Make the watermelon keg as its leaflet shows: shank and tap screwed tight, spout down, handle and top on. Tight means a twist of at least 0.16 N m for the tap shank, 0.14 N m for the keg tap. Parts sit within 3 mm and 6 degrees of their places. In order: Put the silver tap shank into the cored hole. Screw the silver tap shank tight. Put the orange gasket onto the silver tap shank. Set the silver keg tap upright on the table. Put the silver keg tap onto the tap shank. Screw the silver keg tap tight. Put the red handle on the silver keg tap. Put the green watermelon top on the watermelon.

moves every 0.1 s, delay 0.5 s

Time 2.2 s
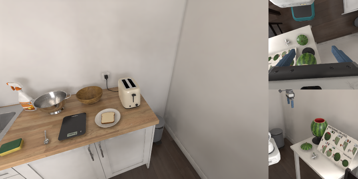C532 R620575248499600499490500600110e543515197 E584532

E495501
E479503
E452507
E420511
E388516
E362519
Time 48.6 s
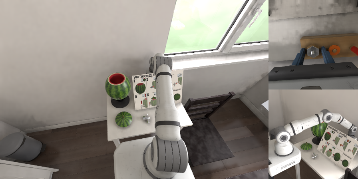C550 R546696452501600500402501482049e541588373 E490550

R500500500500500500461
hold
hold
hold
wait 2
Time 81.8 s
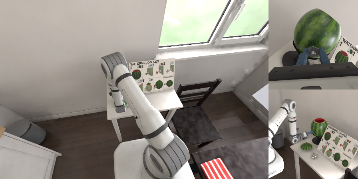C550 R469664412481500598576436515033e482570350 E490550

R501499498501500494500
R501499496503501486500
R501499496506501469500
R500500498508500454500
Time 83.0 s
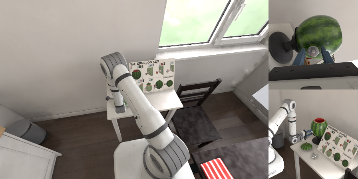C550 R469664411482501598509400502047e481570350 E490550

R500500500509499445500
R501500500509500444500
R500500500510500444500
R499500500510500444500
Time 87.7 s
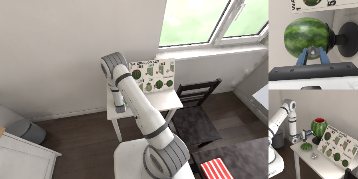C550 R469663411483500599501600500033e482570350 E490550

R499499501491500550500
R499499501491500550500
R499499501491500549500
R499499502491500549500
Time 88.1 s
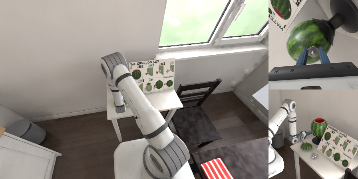C550 R469663411483500599431572488033e482570350 E490550

R500499501491500549500
R500499501491500550500
R500499501491500550500
R500499502491500549500
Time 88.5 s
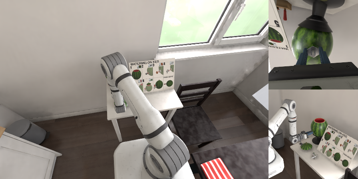C550 R469663411483501599403518483033e482570350 E490550

R500499501491500549500
R500499501491500549500
R500499501491500550500
R500499501491500550500
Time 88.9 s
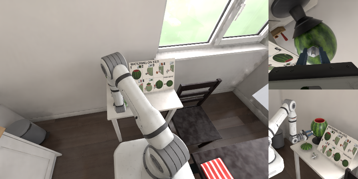C550 R469664411482501598414451485033e482570350 E490550

R500499501491500549500
R500499501491500549500
R500499501491500549500
R500500501491500550500
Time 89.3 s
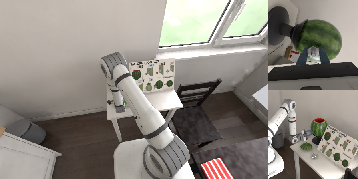C550 R469664412482501598465406494033e482570350 E490550

R500500501493500539500
R500500501496500521500
hold
hold
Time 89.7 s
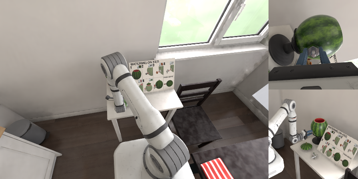C550 R469664412482500598541409508033e482570350 E490550

hold
R500500501500500499514
hold
hold
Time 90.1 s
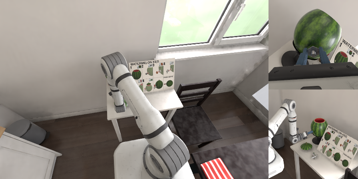C550 R468663412482500598576436514033e482570350 E490550

R500500500500500500500
hold
hold
R501500499501500494500
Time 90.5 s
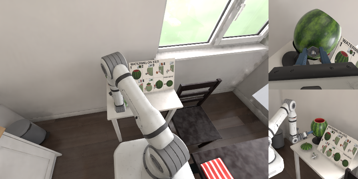C550 R468663412482500598576436514040e482570350 E490550

R501500498502500486500
R500500498505500469500
R500499500508500455500
R500499500510499446500
R500500500510499444500
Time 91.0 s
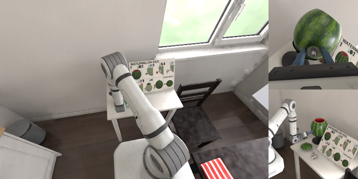C550 R469663412482500598574434514047e482570350 E490550

R500500499510500444500
R500500499510500445500
R500499500510500445500
R500499500509500444500
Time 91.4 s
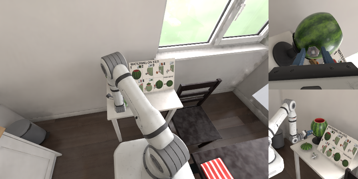C550 R469663412482500598538408507047e482570350 E490550

R500499500509500444500
R500500499510500444500
R501501500510500444500
R501500500510500444500
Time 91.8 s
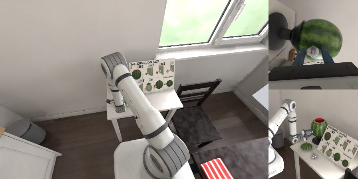C550 R469663412482501598453412492047e482570350 E490550

R500499500510500444500
R500499500510500444500
R499500500509500444500
R499500500509500445500
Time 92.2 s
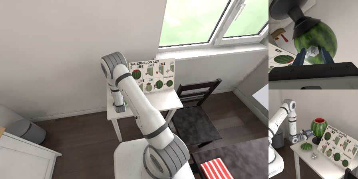C550 R469663412482501598405472483047e482570350 E490550

R500500499510500445500
R501500499510500444500
R501500500510500444500
R500499500510500444500
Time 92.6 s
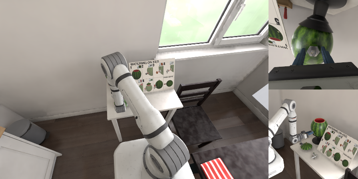C550 R469663412483501599414549485047e482570350 E490550

R500500500510500444500
R500500500510500444500
R500500500509500444500
R500500500509500445500
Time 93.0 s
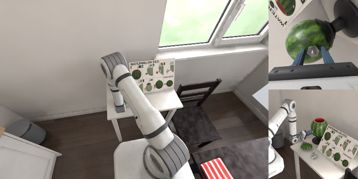C550 R469663412483500599473596495047e482570350 E490550

R500499500510499445500
R500500500509499448500
R500500500506500465500
hold
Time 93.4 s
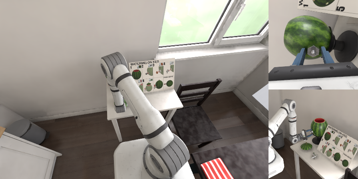C550 R469663412483500599549587509047e482570350 E490550

hold
hold
R501500500500500500460
R500500499500500500460
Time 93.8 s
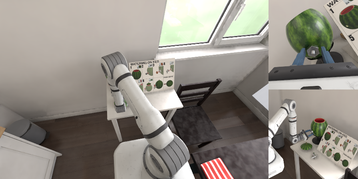C550 R468663412482500598592537517047e482570350 E490550

R500500499500500500460
R500499500500500500463
hold
hold
hold
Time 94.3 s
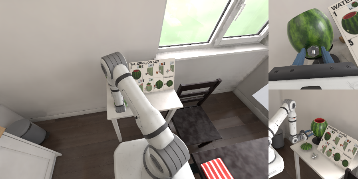C550 R469663412482500598592535517037e482570350 E490550

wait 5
R500498500499500506500
R500498501497500517500
R500498501496500526500
R500498501495500530500
R500499501495500530500
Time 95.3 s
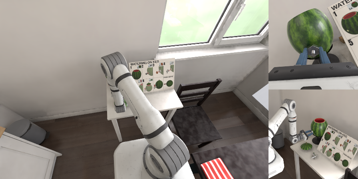C550 R469663411482500598592534517033e482570350 E490550

R500499501495500530500
R500499501495500530500
R500498501495500530500
R500499501495500530500
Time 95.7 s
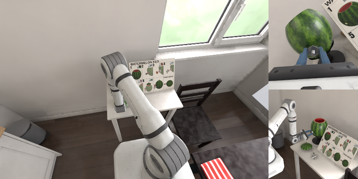C550 R469663412482500598581557515033e482570350 E490550

R500499501495500530500
R500499501495500529500
R500499501495500529500
R500499501495500530500
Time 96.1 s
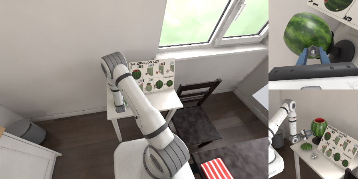C550 R469663412482500598546588508033e482570350 E490550

R500499502495501530500
R500499501495501529500
R500499501495500529500
R500499501495500530500
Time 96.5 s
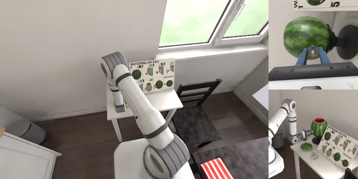C550 R469663412482500598512599502033e482570350 E490550

R500499501495501530500
R500499501495501530500
R500499501495500529500
R500499501495500529500
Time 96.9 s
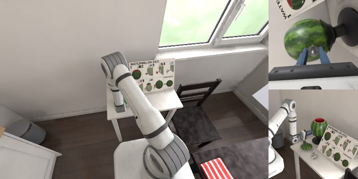C550 R469663412483500598472596495033e482570350 E490550

R500499501495501529500
R500499501495500530500
R500499501495500530500
R500499501495500530500
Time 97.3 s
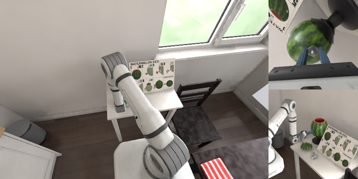C550 R469663412483500598432572488033e482570350 E490550

R500499501495500529500
R500499502495500529500
R500499501495500530500
R500499501495500530500
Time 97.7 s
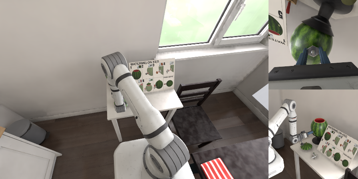C550 R469663412483501598409538484033e482570350 E490550

R500499501495500530500
R500500500502500489500
R500500500504500478500
hold
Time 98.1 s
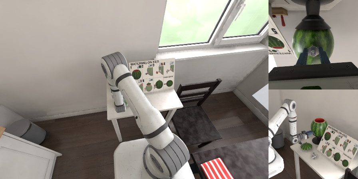C550 R469663412482501598402497482033e482570350 E490550

hold
hold
R500500500500500501500
R500500500500500502500
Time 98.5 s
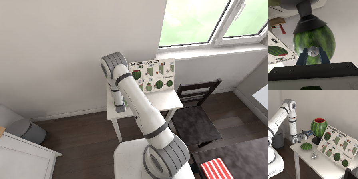C550 R469663412482501598402495482033e482570350 E490550

hold
hold
R500500500500500501500
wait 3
R500500500499500502500
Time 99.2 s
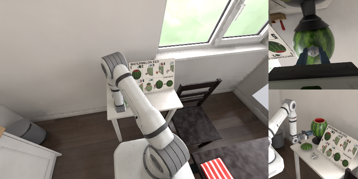C550 R469663412482501598402494482033e482570350 E490550

R500500500499500503500
hold
hold
R500500500500500501500
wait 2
R500500500500500502500
R500500500499500504500
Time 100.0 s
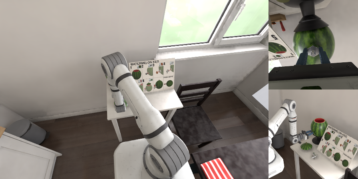C550 R469663412482501598402491483033e482570350 E490550

R500500500499500504500
R500500500499500504500
hold
hold
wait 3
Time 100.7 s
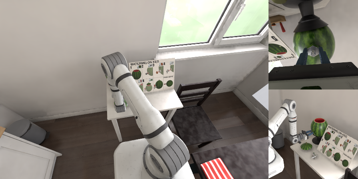C550 R469663412482501598402488483033e482570350 E490550

R500501500
hold
hold
R500501500499500502500
R500501500499500504500
R500501500499500505500
R500501500499500504500
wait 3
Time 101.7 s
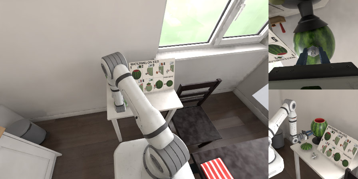C550 R469663412482501598403485483033e482570351 E490550

R500501500500500501516
hold
hold
hold
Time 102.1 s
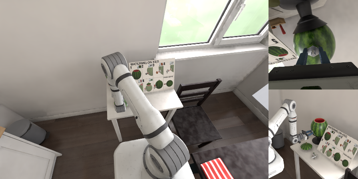C550 R469663412482501598403481483033e482570351 E490550

hold
hold
hold
hold
R501500494
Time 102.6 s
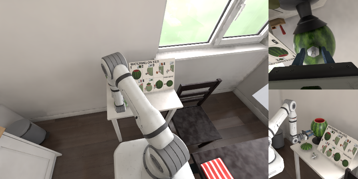C550 R469664412482501598403481483049e482571351 E490550

R502499487
R503499480500500498500
R503499477500500495500
R503499478502500491500
R503499481502500488500
R504499483503500485500
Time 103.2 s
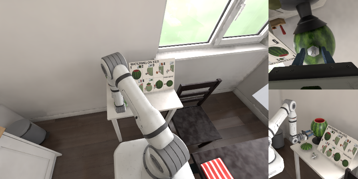C550 R469664410482501598403481483049e481571350 E490550

R503499485503500483500
R503499485503500482500
R503499486503500483500
R503498487503500484500
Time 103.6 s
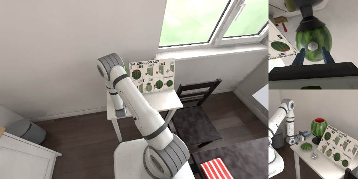C550 R470663402482501598402489482049e479570348 E490550

R503499489503501486500
R502500491502501489500
R501500494502500492500
R501500497
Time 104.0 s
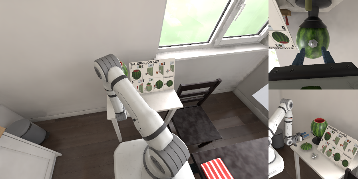C550 R472663395482501598403516482049e476570345 E490550

hold
hold
hold
R504493504496499501500
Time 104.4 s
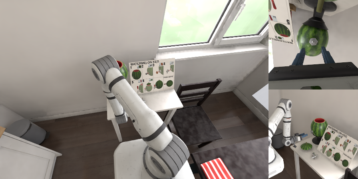C550 R473662392483501599407532484049e474570344 E490550

R509486510493498503500
R515475515489496505500
R519470518485494506500
R522466517483493504500
R525469514483493502500
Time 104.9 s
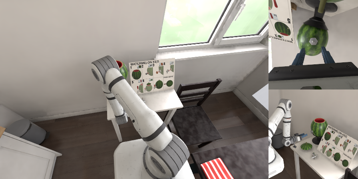C550 R473663391483501599407533483049e475569344 E490550

R528477509482495499500
R531487505482497497500
R533498500482501495500
R534508497482504495500
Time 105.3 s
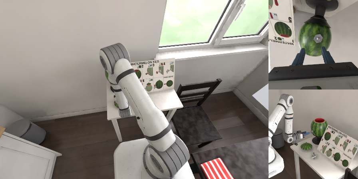C550 R479653398476516596407523473049e495547342 E490550

R533514495482505495500
R533515495482506495500
R532513496482507496500
R529509497482507496503
